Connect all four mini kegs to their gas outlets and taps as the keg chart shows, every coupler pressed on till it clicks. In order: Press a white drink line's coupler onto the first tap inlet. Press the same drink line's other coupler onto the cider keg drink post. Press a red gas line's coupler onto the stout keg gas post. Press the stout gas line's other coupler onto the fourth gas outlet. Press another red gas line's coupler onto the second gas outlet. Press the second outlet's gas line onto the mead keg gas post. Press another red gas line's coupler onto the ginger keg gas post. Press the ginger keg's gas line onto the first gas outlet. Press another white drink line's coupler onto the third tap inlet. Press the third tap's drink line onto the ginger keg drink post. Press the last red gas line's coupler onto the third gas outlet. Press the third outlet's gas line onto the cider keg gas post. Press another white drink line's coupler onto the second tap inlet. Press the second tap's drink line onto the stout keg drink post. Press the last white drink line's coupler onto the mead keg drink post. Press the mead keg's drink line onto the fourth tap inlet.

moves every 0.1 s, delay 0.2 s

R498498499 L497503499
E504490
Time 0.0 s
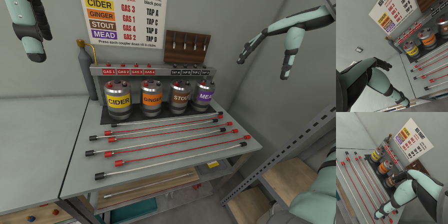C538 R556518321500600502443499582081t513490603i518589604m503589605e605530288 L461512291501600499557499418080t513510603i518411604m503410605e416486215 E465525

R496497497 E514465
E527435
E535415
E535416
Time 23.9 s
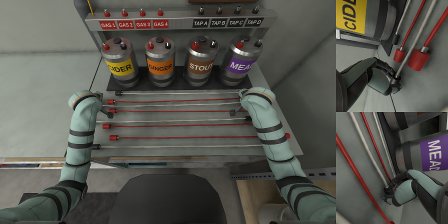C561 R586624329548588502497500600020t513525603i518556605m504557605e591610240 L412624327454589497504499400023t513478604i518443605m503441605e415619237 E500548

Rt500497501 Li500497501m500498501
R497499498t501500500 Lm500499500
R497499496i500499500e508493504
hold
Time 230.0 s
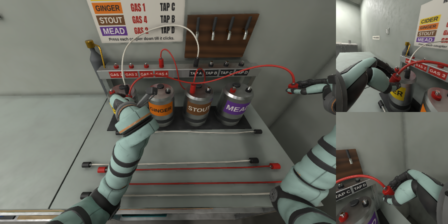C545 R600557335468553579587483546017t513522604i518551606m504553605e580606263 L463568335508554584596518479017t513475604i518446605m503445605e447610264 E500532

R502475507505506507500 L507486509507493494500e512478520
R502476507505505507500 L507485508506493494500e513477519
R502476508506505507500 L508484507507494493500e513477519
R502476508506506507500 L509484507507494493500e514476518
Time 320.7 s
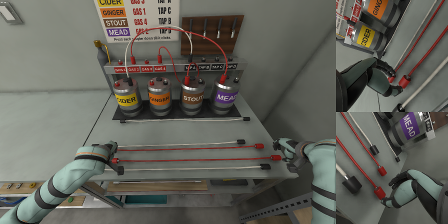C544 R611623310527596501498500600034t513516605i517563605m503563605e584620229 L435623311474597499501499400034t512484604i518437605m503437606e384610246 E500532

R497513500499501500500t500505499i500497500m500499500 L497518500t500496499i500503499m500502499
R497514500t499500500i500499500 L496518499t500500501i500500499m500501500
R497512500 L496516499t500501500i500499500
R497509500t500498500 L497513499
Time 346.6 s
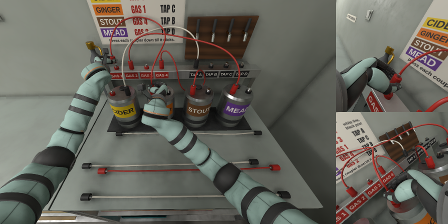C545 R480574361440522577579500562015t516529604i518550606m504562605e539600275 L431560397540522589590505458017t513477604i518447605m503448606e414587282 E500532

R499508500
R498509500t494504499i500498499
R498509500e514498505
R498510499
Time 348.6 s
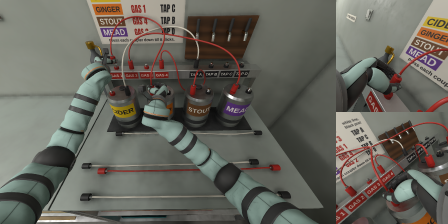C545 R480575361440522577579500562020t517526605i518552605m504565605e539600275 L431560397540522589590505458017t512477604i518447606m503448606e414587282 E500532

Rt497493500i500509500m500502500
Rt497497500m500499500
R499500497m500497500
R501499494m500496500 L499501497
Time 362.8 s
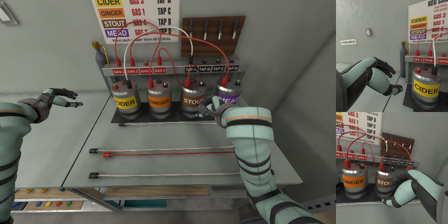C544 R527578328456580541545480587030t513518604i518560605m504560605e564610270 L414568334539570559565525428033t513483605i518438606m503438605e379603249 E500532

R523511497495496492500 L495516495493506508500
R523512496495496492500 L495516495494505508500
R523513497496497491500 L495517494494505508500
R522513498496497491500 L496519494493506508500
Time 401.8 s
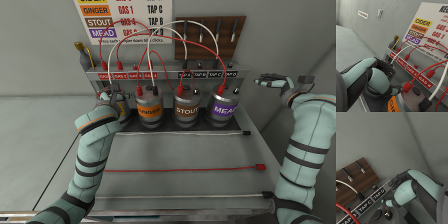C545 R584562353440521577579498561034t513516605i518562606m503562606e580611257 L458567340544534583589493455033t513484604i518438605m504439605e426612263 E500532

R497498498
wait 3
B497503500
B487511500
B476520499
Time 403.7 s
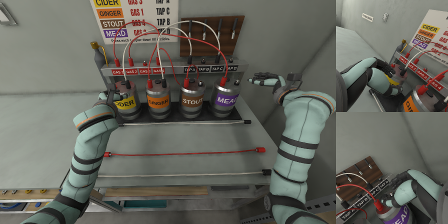C544 R579562357440520578579497561034t513516605i518562606m503562606e573612265 L453568344544534583589493455033t513484604i518438605m504439605e417614267 E500532

hold
R498498493500500498500 L496499496500501501500m500499500
R498499488499499497500 L493499495499502503500
R497501485497497495500 L489502496497503504500
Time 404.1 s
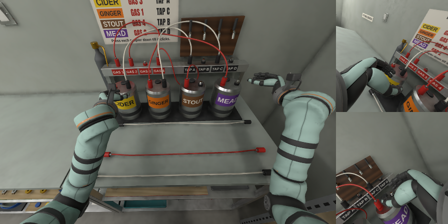C544 R579563357441521578579497561034t513516605i518562606m503562606e573612263 L453568344544534583589493455033t513484604i518438605m504439605e417613266 E500532

R497501483496496492500 L486505497496504506500
R498501480495495491500 L485505497495505507500
R498501477494495490500 L484505496495506507500
R497501476494495490500 L483506495495506508500e505493511
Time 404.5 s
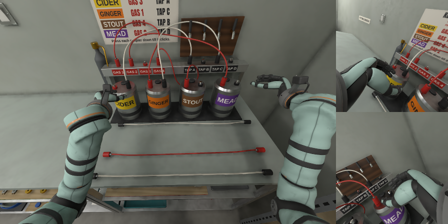C544 R579563350440529574576493564034t513516605i518562606m503562606e580612259 L449568342546541579587499450033t513484604i518438605m504438605e413613266 E500532

R496502478495495490500 L483507495495505508500
R497503480495495490500 L484508495495505507500
R499502482494495490500 L485508495495506507500
R500501485494495490500 L486508496494506508500
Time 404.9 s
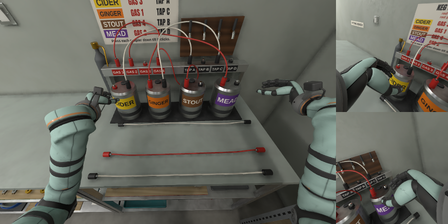C544 R580564339441543568570487570034t513516605i518562606m503562606e590609253 L443570339546552571582505443033t513484604i518438605m504438605e407613264 E500532

R499502488494495490500 L486509496494505508500
R499503491495495490500 L487509495495505508500
R499503492495495490500 L487509495495506507500
R498504493494495490500 L488510495495506507500
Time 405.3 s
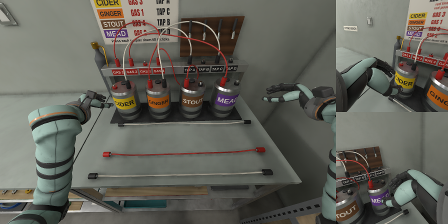C544 R581565333444557560563482576034t513516605i518562606m503562606e598604249 L438572337545564563576511435033t513484604i518438605m504438605e402612262 E500532

R497505493494495490500e508498487 L489511495494505508500
R498505493495495490500 L491511496494505508500
R499506494495495490500 L491510497495506507500
R499506495495496490500 L491511496494506507500
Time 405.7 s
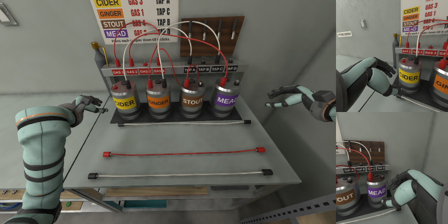C544 R582568329450569551554479581034t513516605i518562606m503562606e603600247 L434575334541573554568515428033t513484604i518438605m504438605e399611261 E500532

R498506495495496490500 L492512496494505507500
R498509494494495490500 L492512497494505507500
R498510494494495491500 L492511497494506507500
R498510495495496491500 L493512496495506508500
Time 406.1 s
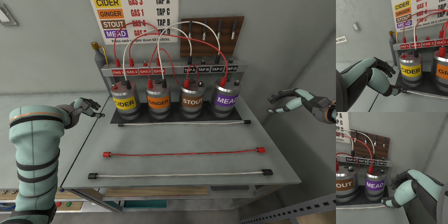C544 R583572326458580543545478586034t513516605i518562606m503562606e607596244 L432578332536582545560516421033t513484604i518438605m504438605e396611260 E500532

R497511496495496490500 L493513496495506508500
R497512497495495490500 L493513496494506507500
R497512497495495490500e498508490 L493514495494506507500
R496511497495496490500 L494514495494506507500
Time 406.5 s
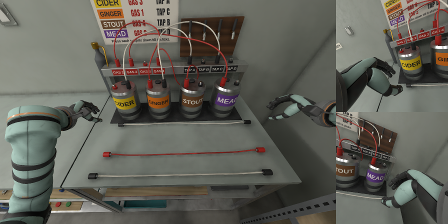C544 R584578324468588534536478591034t513516605i518562606m503562606e610594242 L429582329529589535550518415033t513484604i518438605m504438605e393610258 E500532

R496511496494496490500 L495514496494506507500
R496512497494495490500 L495514496495505507500
R496514498495495490500e495512490 L495515495495505507500
R496515499495495491500 L495515495494506507500
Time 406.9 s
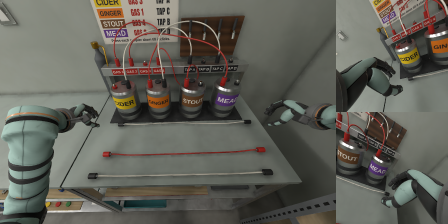C544 R585584322480595525527481594034t513516605i518562606m503562606e611592241 L428585326520594526540516410033t513484604i518438605m504438605e391609257 E500532

R496516498495495491500 L496516496494506507500e498486518
R497518498495496490500 L497516496494506507500e491481518
R497519498495496490500 L496516495494506507500
R496519499495495490500 L497516494494506507500e495482519
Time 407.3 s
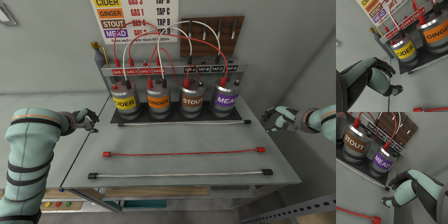C544 R585591320492598517517485597034t513516605i518562606m503562606e610594241 L427590323510598518530514406033t513484604i518438605m504438605e386606256 E500532

R495520500495495491500 L498516494495506507500e491477520
R495517500495496492500 L497515495495505506500
R495513499496497493500 L496514497495504504500
R495509500497498495500 L497511498497503503500e504486524
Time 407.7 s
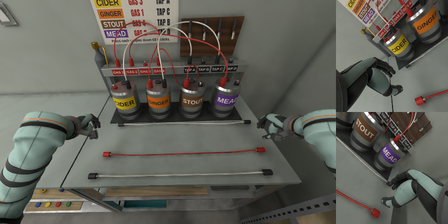C544 R586601320506599510509490599034t513516605i518562606m503562606e609596241 L427594320498599510520510403033t513484604i518438605m504438605e380602254 E500532

R496507500498499497500 L498509498498502502500
R496503499498499498500 Le504486524
L496506501499501499500
hold
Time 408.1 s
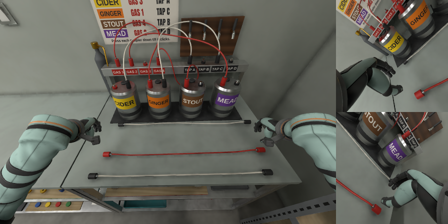C544 R586605320513599507505493600034t513516605i518562606m503562606e608597241 L427596319493599507516508402033t513484604i518438605m504438605e378600254 E500532

hold
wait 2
L496506502
L496507502
hold
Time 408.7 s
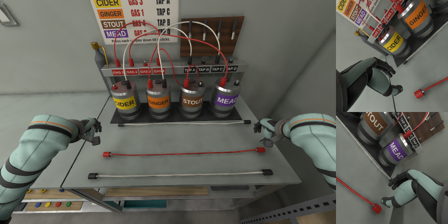C544 R586605320513599506505493600034t513516605i518562606m503562606e608597241 L427597319493600507516508402033t513484604i518438605m504438605e378600254 E500532

L496506501499500499500
hold
hold
Re492516489
R496500500500500500500e479529494
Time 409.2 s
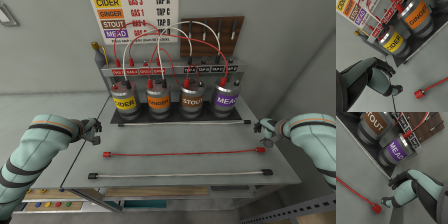C544 R586605320513599506505493600034t513516605i518562606m503562606e608597241 L427597319493600507516508402033t513484604i518438605m504438605e378600254 E500532

R496500500e471534497
Re467532500
Re465528502
Re471522501
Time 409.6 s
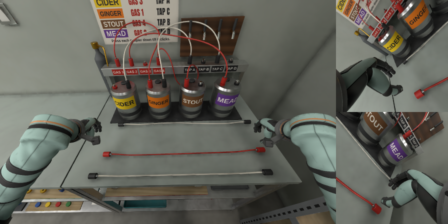C544 R586605320513599507505493600034t513516605i518562606m503562606e596609244 L427597319493600507516508402033t513484604i518438605m504438605e378600254 E500532

hold
hold
R497499499
hold
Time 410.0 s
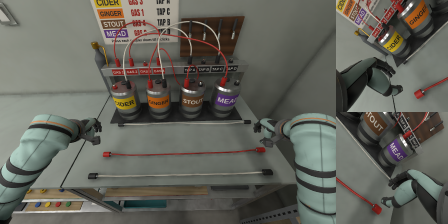C544 R586605320513599507505493600034t513516605i518562606m503562606e587614247 L427597319493600507516508402033t513484604i518438605m504438605e378600254 E500532

hold
R499502499499500499500 L496510501499501500500
R502506499499499498500 L495516500498501501500
R505509499498499498500 L494522500497502502500
R508512500498499497500 L494526500497503503500
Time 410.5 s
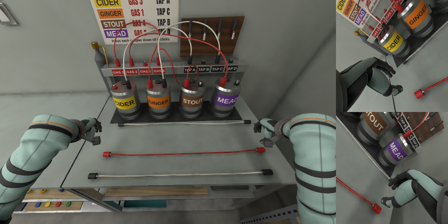C544 R587606320514599506505493600034t513516605i518562606m503562606e588614246 L427598319492599506515507401033t513484604i518438605m504438605e378600253 E500532

R510516501498498496500e504503483 L494531500496504504500
R510518500497498495500 L495534499496504505500
R510519499497498495500 L496534499496504505500
R510520498497498496500 L496533500496504505500
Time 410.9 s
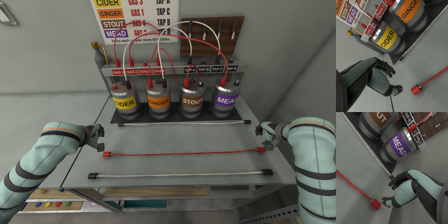C544 R592612320519598504502496600034t513516605i518562606m503562606e587616242 L426608319485599502509504400033t513484604i518438605m504438605e377602249 E500532

R509518498498498496500 L496530500497503504500
R508515498498498496500 L495526499497503503500
R505510499 L495520499498502502500
R502506499499500499500 L496514499499501501500
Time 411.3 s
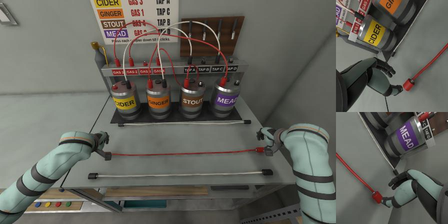C544 R598620320525597501499499600034t513516605i518562606m503562606e588617237 L425620319477597499503500400033t513484604i518438605m504438605e376602246 E500532

R500503499 L496509499499500500500
hold
hold
hold
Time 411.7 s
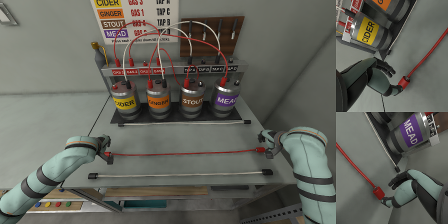C544 R600623320527596500499500600034t513516605i518562606m503562606e589617236 L425624319475597498502498400033t513484604i518438605m504438605e376602246 E500532

R496503499 L497507499
R496506499 L497510499
R496510499500499499500 L497513499500500500500
R496514499 L496516499
R495515500 L495516499
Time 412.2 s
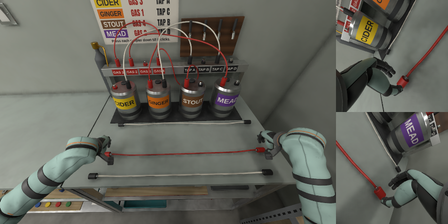C544 R600624320527596500499500600034t513516605i518562606m503562606e588617235 L425625319475597498501498400033t513484604i518438605m504438605e376603245 E500532

R495513500 L496515498
R496509499 L497512499
R497506499 L497509501500499500500
hold
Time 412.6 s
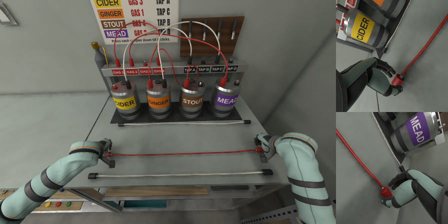C544 R599630320527596501498500600034t513516605i518562606m503562606e587619232 L424630318475597498501498400033t513484604i518438605m504438605e376603243 E500532

L497505500499500500500
hold
L497504499
hold
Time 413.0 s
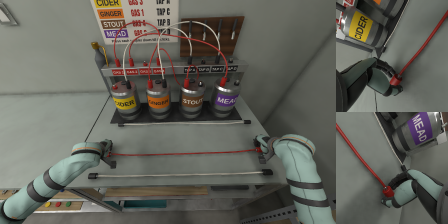C544 R599631320527596501499500600034t513516605i518562606m503562606e586619232 L424632319474597498502498400033t513484604i518438605m504438605e376603244 E500532

R498501499
hold
hold
hold
R497500500
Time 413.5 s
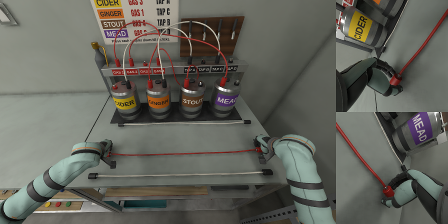C544 R599631320527596501499500600034t513516605i518562606m503562606e586619232 L424631319474597498501498400033t513484604i518438605m504438605e376603244 E500532

hold
R497501500 L497505499
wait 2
R497500499
R497500498t499505500i500494500m500494500 Lt499495500i500504500m500504500
R498501497 L498503499
R499501497t500505500i500494500m500494500 Li500504500m500504500
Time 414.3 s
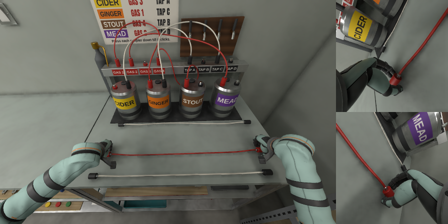C544 R599632320527596501499500600033t513516605i518562606m503562606e586619232 L424632318474597498501498400033t513483604i518438605m504438605e376603243 E500532

Rt500505500i500494500m500494500 Lt500496500i500504500m499504500
Rt500504500i500494500m500494500 Lt500496500i500504500m499504500
R497500499t500499500m500494500 Li500504500m500504500
Rt500506498i500496498m500498498 Lt500501500i500499500m500504500
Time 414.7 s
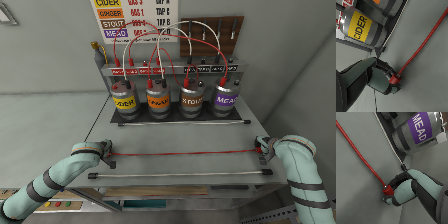C544 R599632319527596501499500600020t513522605i518554606m503555606e587619231 L424632318474597498501498400022t512478604i518443605m503443605e376603244 E500532

Rt501513496i500493497m501497498 Lt500497499i499501500m501500500
Rt502520494i499491496m501497497 Lt501490497i499505498m500501499
Rt502517495 Lt502483495i499510497m500503498
Ri499490497m500494498 Lm500505498
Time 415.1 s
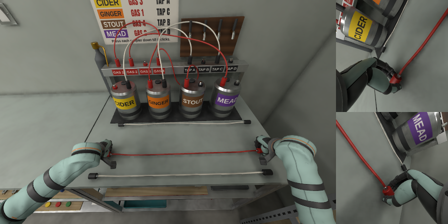C544 R599632319527596501499500600018t513523604i518552605m503553605e587619231 L424632318474597498501498400020t513477604i518444605m504445605e376603244 E500532

hold
Lt501486496
hold
hold
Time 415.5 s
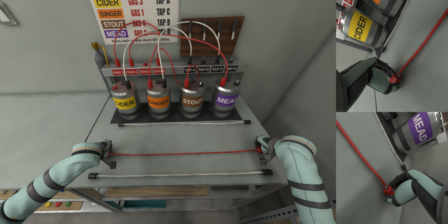C544 R599632319527596501499500600017t513523604i517553605m503553605e587619231 L424632318474597498501498400018t513475604i517445605m503445605e376603244 E500532

R495495499500500500500 L498500500500499499500
R491489499501501501500t501515496i500490497m500495498 L498494500501498498500t501487497
R488481499501502503500t501514496 L498485499502498496500t501488497i500508498
R485475498501502504500i500491497 L497479498502497495500
